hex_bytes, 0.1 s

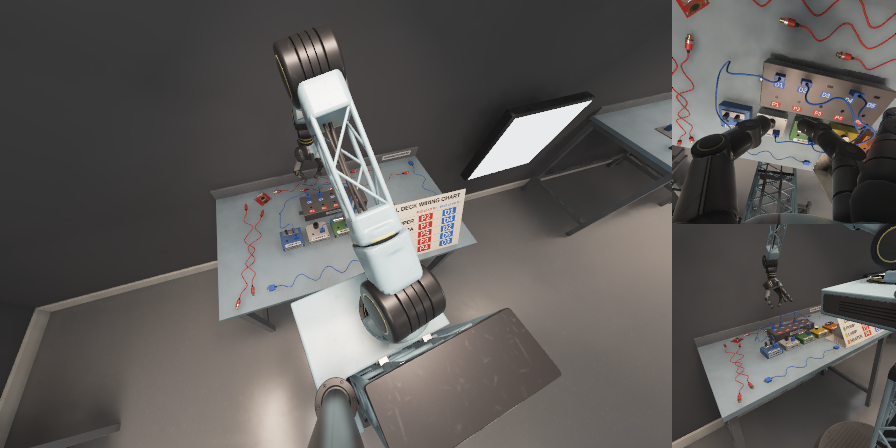R -124 798 771, 1 99 -16, 90 6 43, 36, tips 0 -30 176, 30 125 157, 0 29 178, -30 125 157. Camera 1890, 0 85 53, 100 0 0

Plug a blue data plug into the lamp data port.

77673782882F85175FC3E800800800800800800800800800800800800
